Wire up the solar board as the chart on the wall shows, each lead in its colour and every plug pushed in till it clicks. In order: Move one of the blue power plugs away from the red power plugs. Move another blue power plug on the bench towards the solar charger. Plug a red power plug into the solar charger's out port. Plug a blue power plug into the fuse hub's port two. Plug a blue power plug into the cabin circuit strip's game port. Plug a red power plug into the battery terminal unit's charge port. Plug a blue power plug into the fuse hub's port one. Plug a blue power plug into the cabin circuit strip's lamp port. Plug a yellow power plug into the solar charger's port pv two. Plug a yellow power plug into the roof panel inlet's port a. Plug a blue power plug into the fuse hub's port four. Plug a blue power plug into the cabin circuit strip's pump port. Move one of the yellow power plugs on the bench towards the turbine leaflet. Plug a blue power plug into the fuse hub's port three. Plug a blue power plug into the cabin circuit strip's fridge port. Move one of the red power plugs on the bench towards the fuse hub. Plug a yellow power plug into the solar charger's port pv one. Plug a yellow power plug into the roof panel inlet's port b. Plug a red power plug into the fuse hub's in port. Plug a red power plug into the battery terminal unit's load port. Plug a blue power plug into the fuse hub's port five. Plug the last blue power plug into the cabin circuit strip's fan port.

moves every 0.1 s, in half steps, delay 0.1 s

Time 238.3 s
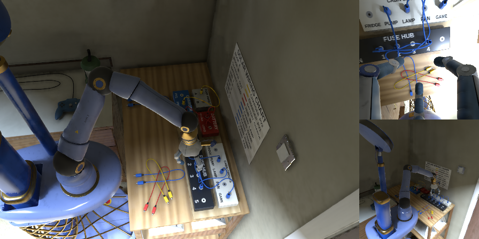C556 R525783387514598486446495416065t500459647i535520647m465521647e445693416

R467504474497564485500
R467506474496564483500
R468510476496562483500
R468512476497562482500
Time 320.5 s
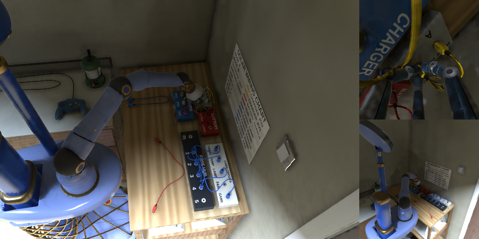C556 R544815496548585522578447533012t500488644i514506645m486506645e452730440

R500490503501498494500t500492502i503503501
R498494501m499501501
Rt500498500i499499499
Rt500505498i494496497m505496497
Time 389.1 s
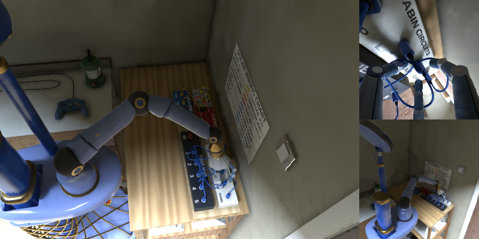C556 R564812381528588461560452436067t500457649i535520649m464520649e472730422

R493400507540500528500t500480495i510506498m484510496
R488390511544500530500i499500501m488508497
R475384510533500523500t500496499i495497502
R455384510520500515500t500499500i496497501m497502499
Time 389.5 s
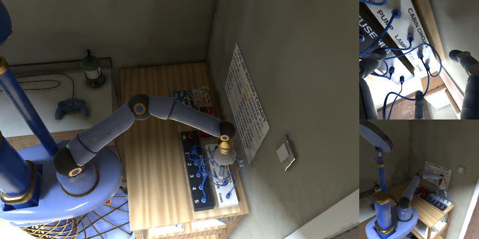C556 R562792384511598484566481427124t500426643i559534646m441534645e476717407

R428400502t500505502m504497501
R409424489t500510503m507496502
R398446481498502501500t500510503m506496502
R396464478
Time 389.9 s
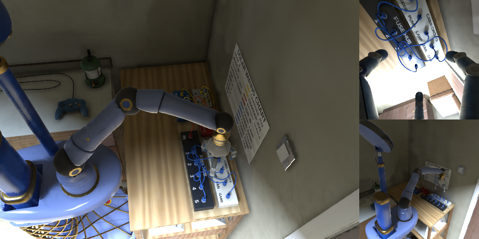C556 R545770384506600493567491426115t500433646i555531647m443533646e460696405

R408480477498500501500e420444501
R423490478
R440494484
R455496488
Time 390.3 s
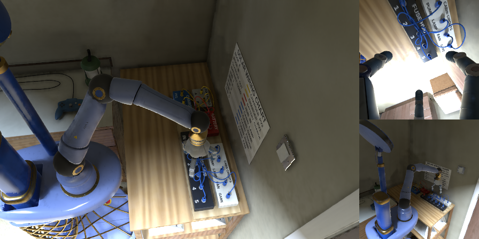C556 R528766380506600493567491426111t500436647i555531647m445532647e447687404

R475498493
hold
R499500498498500501500
hold
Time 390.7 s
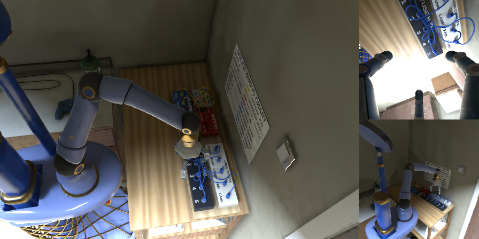C556 R522766378506600493567491426111t500436647i555531647m445532647e442684403

R500500500
hold
hold
hold
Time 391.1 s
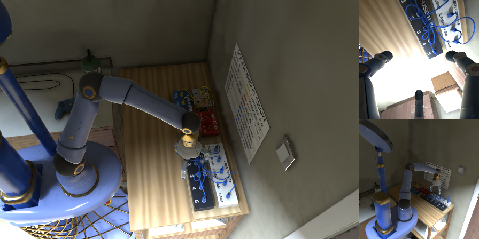C556 R522766378505600492567491426111t500436647i555531647m445532647e442684403

hold
hold
hold
hold
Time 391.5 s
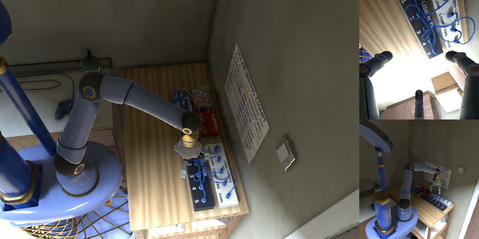C556 R522766378505600492567491426111t500436647i555531647m445532647e442684403

hold
hold
hold
hold
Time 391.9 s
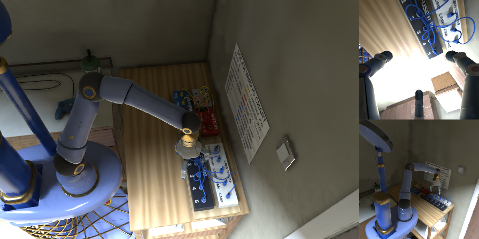C556 R522766378505600492567491426111t500436647i555531647m445532647e442684403

done
